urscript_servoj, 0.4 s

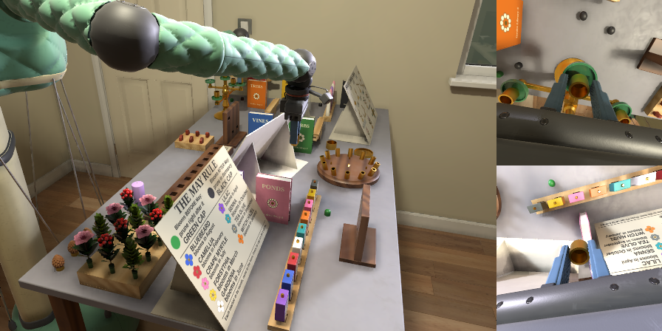R joints 71 70 -87 94 -98 75 -115, 748 -572 297, 0 0 -100, -65 -76 0, 27. L joints 47 23 -29 62 37 -98 153, 963 349 212, 0 0 -100, -63 -77 0, 35. Torso joints 938. Base. Camera 208 -1458 750, 36 81 -47, 92 -40 0
servoj([1.2466, 1.2193, -1.5178, 1.6370, -1.7073, 1.3176, -2.0043]) # right
rq_move(193) # right
servoj([0.8145, 0.4018, -0.5071, 1.0806, 0.6414, -1.7079, 2.6685]) # left
rq_move(174) # left
set_torso([0.938])
set_base([0.000, 0.000, 0.0000])

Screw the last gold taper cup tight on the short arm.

servoj([1.2487, 1.2202, -1.5168, 1.6388, -1.7067, 1.3205, -2.0037]) # right
rq_move(217) # right
servoj([0.8475, 0.4424, -0.6069, 1.0769, 0.7290, -1.6790, 2.1884]) # left
rq_move(216) # left
set_torso([0.936])
set_base([0.000, 0.000, -0.0006])
